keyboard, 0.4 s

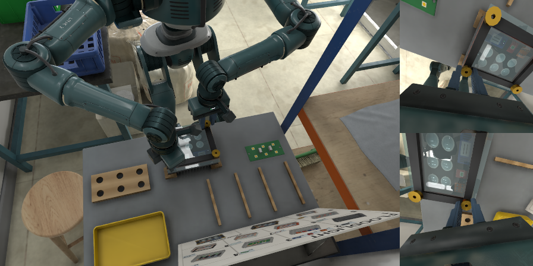R -73 661 283, 1 100 1, 61 0 -79, 22. L 39 659 421, 0 100 -1, -92 0 -40, 24. Base. Camera 738, 2 86 50, 100 -3 0

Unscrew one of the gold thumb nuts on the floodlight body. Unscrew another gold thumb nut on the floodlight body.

R> q51 x22 L> q46 x23
